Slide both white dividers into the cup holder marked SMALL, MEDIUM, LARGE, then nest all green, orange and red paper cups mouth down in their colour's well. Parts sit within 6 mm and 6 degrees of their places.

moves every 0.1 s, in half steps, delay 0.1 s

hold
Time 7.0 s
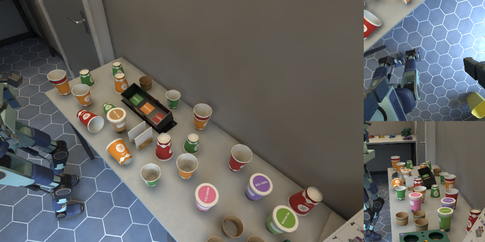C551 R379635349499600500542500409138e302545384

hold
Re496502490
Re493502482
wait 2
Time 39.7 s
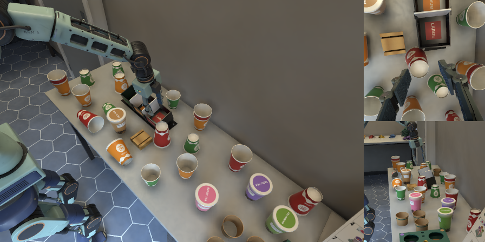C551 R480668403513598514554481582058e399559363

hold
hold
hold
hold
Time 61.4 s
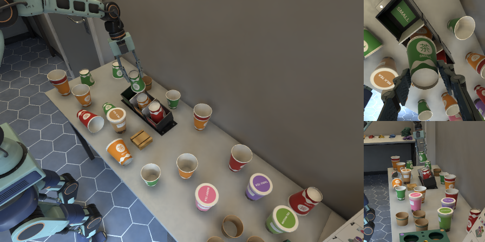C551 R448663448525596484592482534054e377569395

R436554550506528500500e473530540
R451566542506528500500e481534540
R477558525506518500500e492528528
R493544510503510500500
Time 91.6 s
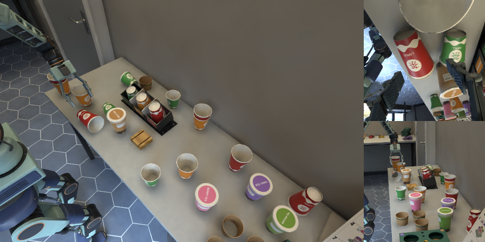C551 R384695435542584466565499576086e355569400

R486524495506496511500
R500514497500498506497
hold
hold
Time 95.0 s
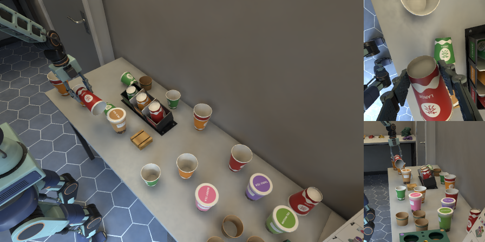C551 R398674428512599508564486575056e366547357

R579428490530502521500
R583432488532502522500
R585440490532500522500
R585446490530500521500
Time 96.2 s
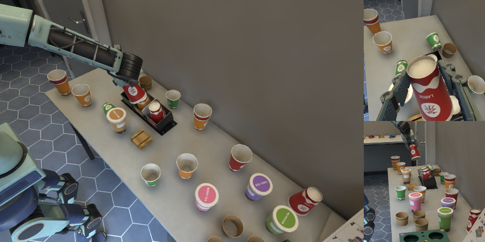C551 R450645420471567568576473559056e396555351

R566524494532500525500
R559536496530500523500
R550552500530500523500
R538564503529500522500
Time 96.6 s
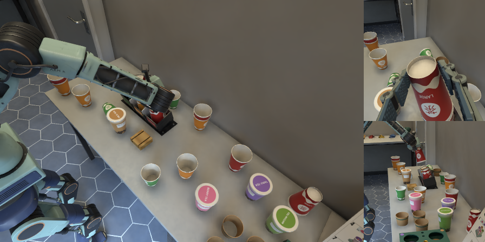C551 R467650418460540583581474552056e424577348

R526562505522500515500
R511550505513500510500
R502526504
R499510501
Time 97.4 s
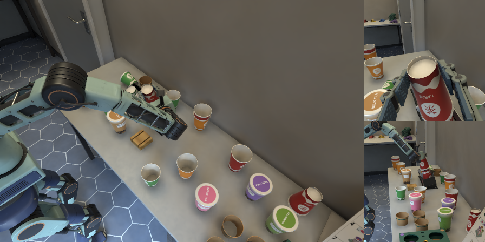C551 R472662419457523587584476548056e434591346

R503520503
R509544508
R513570515
R515584517
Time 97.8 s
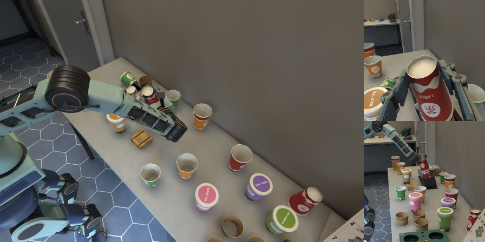C551 R473668420457523587584476548056e437598347

R516590518e527578518
R516586518500502500506e522576518
R512570514
R509552508
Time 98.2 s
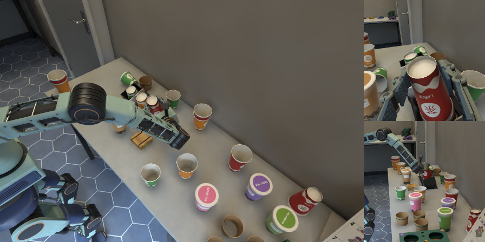C551 R476686424456523587584476548057e442612350

R506530506
R503516503
R501508501
R501506501500500500512
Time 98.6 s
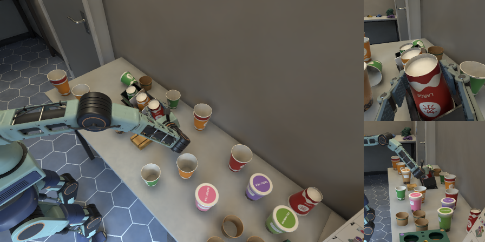C551 R477693425457522587584476548063e443619351

hold
R500502500
R500500500
hold
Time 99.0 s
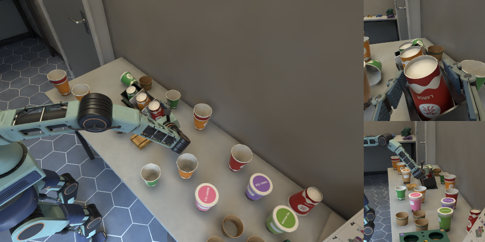C551 R478694425457522587584476548075e443620351

hold
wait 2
R501486493
R501470482
R502450469
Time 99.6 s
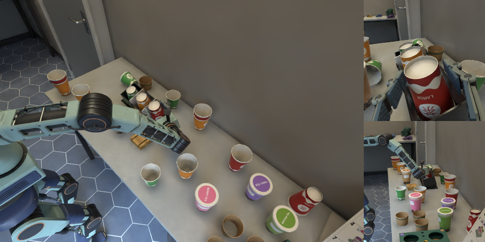C551 R478692424457522587584476548075e443617350

R502442455
R504458429
R506488406499500501505
R509506398494504503500e499490460
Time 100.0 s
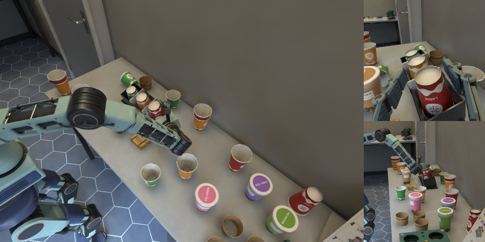C551 R478683412457523588585476547076e442609342

R507510397489506503500
R506510398485508505500
R507514397483510503500
R507516397483512503500
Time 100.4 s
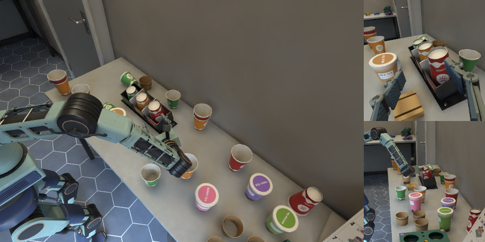C551 R479685392461528588588481545080e441606335

R507516397485512505505
R506518398485512505500
R509520395485514505507e495496468
R507518397485514505500
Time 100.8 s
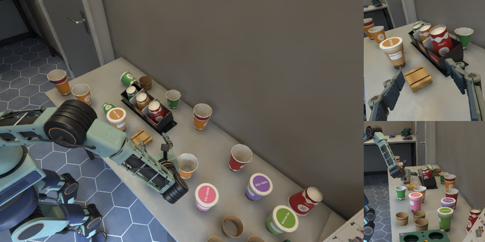C551 R481689366470539587593490536087e439603324

R507520397485514505500
R506522395485514505500
R506522398486516503503
R507522397486516503500
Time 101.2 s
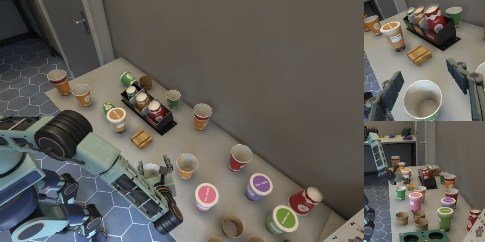C551 R482693346477547585596496528088e438604318

R506524398489516503500
R506526404493512502500
R505528414494506500500
R502526452e504536482
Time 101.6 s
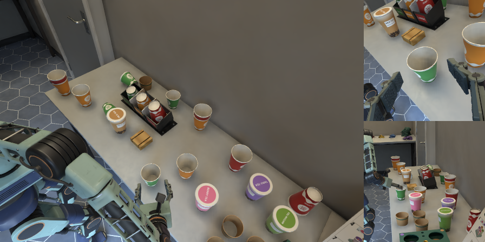C551 R483698323486553584599500517091e437608307

R498520493e504516501
hold
R499502504
hold
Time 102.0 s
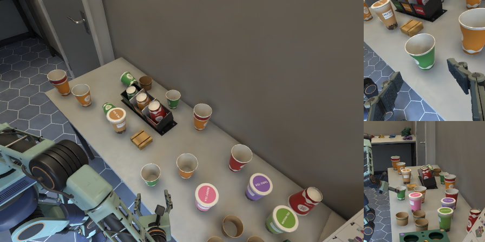C551 R483702318486554583599500516091e437613305

hold
R498508514
R495520531
R490532554
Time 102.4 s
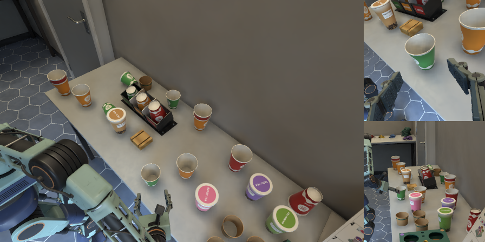C551 R483703320486554583599500516091e437612306

R487538568
R488544574
R488546571
R490540560
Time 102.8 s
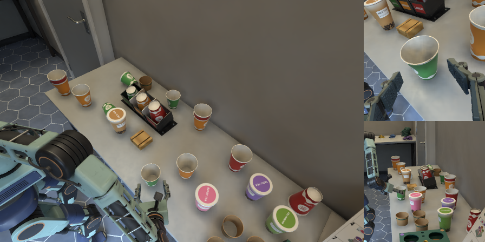C551 R480712335486554583599500516091e439612313

R491530544
R494520530e508506521
R498510517500500500469
R499504507
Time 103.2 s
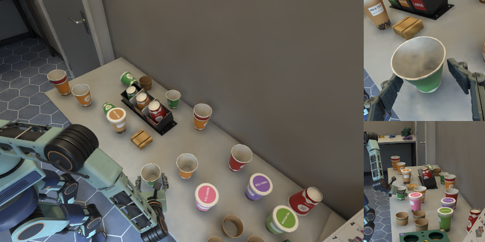C551 R479718344486554583599500516091e441613317

R499504504
hold
hold
hold
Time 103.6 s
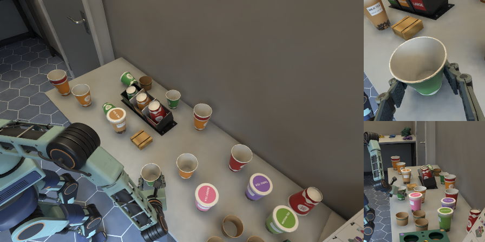C551 R479718344486554583599500516066e441613317

hold
R500500500500500500496
hold
hold
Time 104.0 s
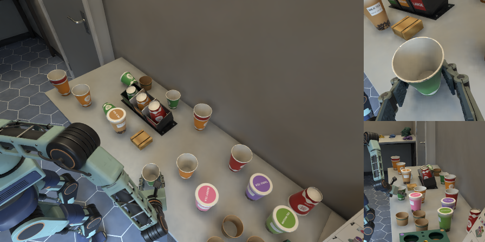C551 R479718344486554583599500516060e441613317

hold
R500488500
R501476501497500500500
R502462504484500496500
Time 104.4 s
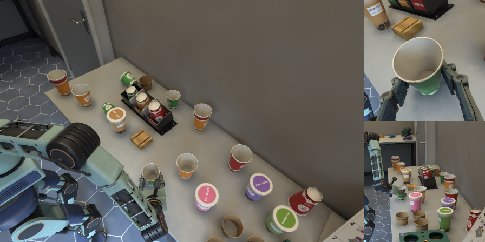C551 R479717344486554583599500516059e440611318

R502456507472498492500
R502462510464498491500
R503474514463498490500
R503482520463498490500
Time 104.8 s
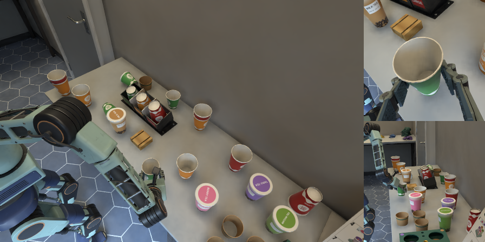C551 R479709346489571569599498517059e435592331

R503488520462498491500
R503496520463496492500
R505502521463496492500
R503506523463498492500e467476584
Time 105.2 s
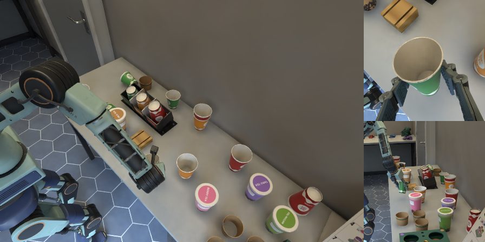C551 R480707350493587549598497519059e430583343

R503506525462498491500
R502510524463498492500
R503512523463498492500
R503516523463496492500
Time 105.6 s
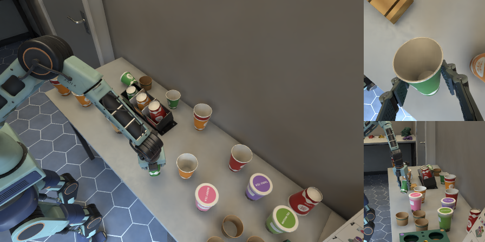C551 R481708355498597523597497522059e422579361

R503518523462496491500
R505520521462498491500
R503520520462498494500
R503520517462498494500
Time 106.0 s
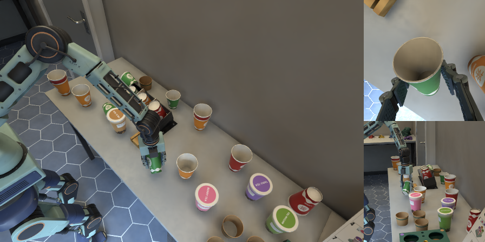C551 R482713360504600491597498525059e414586385

R502522516463498492500e458568599
R502524510469498492500
R500526506473498494500
R501520501484498496500
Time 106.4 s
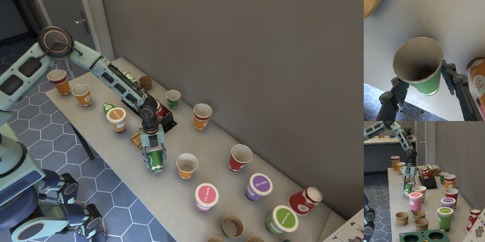C551 R482717362508594468596500527059e408597400

R500516500
hold
R500504500500500500500
R499500501
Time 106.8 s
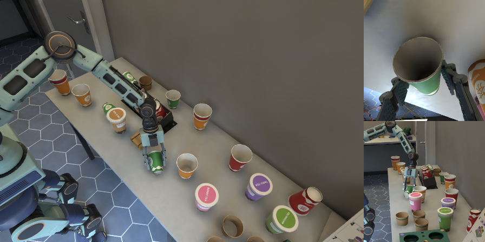C551 R482720362510592462596501527059e406602404

hold
R500500500500500500524
R500500500
R500498500501500501500
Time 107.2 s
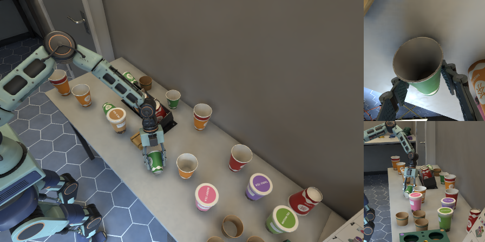C551 R482720362510592461596501527064e406602404

R501498499509500503500
R501500496516500504500
R503502491523500508500
R503500491530500509500
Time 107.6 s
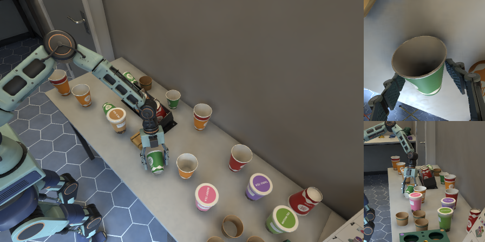C551 R482720362509594467596501527083e409599400

R503498491533500509500
R503498491534500511500
R503500491534500511503e545478418
R504500490534500511497e542486418
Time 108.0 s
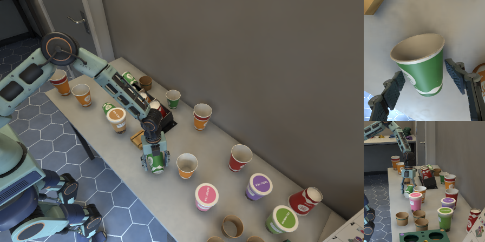C551 R483720360502599490596501528083e419590383

R503500491534500511500
R503500491534500511500
R503504491534500511500
R503506491533500509500
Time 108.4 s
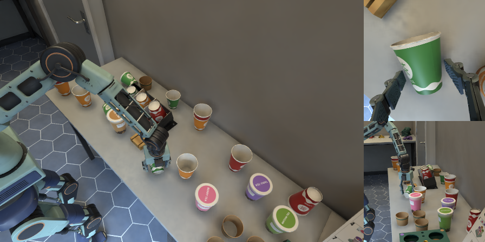C551 R483720358493598519596501528080e430589361

R503504491533500509500
R503504491533502509500
R503504494528502508503
R500502497520500505473
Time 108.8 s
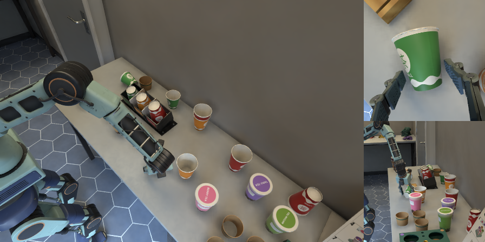C551 R484721357487590541596501528080e436595346

R500502500511500503500
R500502497
R500502497
hold
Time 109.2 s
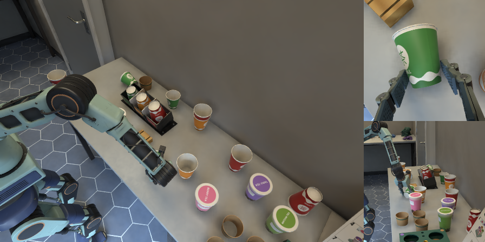C551 R484722356486587548596501528060e437597343

hold
hold
hold
hold
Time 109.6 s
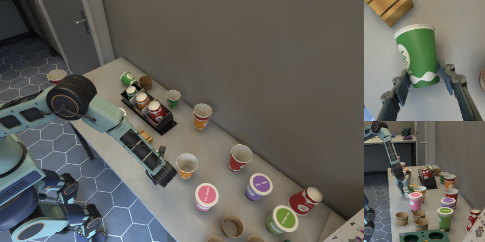C551 R484722356486587548596501528055e437597343

R500502500500500500497
hold
hold
R500490500500500500496
